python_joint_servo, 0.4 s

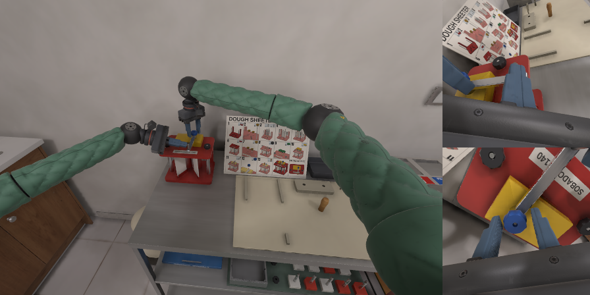R joints 84 24 -82 78 83 -94 -158, 917 -44 1099, 0 -1 -100, -52 85 -1, 41. L joints 67 39 -74 92 137 -50 73, 821 6 1103, -11 -94 -31, -79 27 -55, 0. Torso joints 787. Base. Camera 154 -16 1561, 79 -16 -59, -20 -98 0
right.servo_j([1.466, 0.411, -1.436, 1.363, 1.441, -1.637, -2.753])
right.gripper.move(0.041)
left.servo_j([1.170, 0.686, -1.286, 1.600, 2.390, -0.880, 1.268])
left.gripper.move(0.000)
torso.move(0.787)
base.move(0.000, 0.000, 0.000)

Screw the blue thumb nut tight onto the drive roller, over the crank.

right.servo_j([1.464, 0.413, -1.433, 1.363, 1.443, -1.633, -2.753])
right.gripper.move(0.016)
